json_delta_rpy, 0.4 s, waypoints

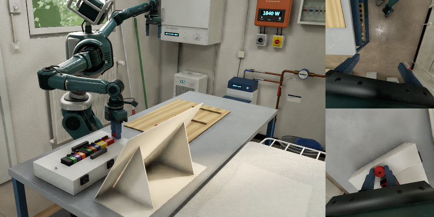R 168 -609 73, 0 0 -100, 49 -87 0, 27. L 446 343 392, 0 0 -100, -57 82 0, 110. Base. Camera 156 -1805 624, 16 93 -34, 99 -16 4

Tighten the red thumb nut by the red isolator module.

{"right": {"position": {"x": 1.2, "y": 0.4, "z": 0.0}, "rotation": {"roll": 0.0, "pitch": 0.0, "yaw": -7.9}, "grip": 0.19}, "left": {"position": {"x": 0.5, "y": 0.2, "z": -0.1}}}
